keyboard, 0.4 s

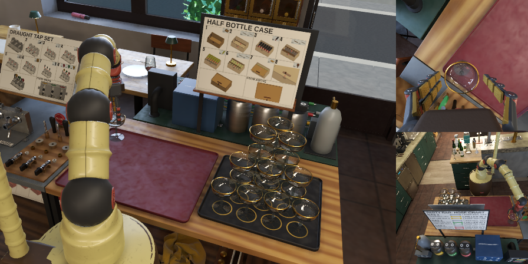R -326 818 1368, 0 100 0, 42 0 -91, 110. Camera 944, 4 54 84, 100 -7 0

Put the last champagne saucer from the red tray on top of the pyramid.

> f6 x21
